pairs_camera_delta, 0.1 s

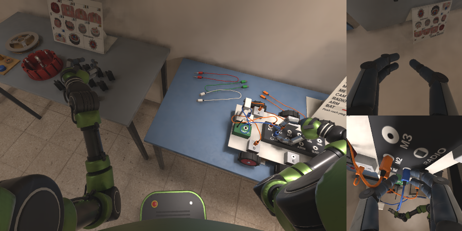R 490 80 771, -64 23 73, 2 96 -29, 25, tips 0 -22 146, 12 21 147, -12 20 146. L -358 -222 696, 1 -70 71, -91 -30 -29, 21, tips 0 20 145, 12 -18 146, -12 -19 147. Base. Head -1 60. Camera 1647, 0 -50 -87

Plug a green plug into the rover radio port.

R: position x=+5 y=-3 z=-7 grip=-1 thumb thumb_x=+0 thumb_y=+1 thumb_z=+0 index index_x=+0 index_y=-1 index_z=+0 middle middle_x=+0 middle_y=+0 middle_z=+0 | L: position x=+0 y=+0 z=+0 rotation rx=-0.1 ry=+0.1 rz=+0.0 grip=-1 thumb thumb_x=+0 thumb_y=-1 thumb_z=+0 index index_x=+0 index_y=+1 index_z=+0 middle middle_x=+0 middle_y=+0 middle_z=+0 | base forward=+0 left=+0 turn_left=+0.0
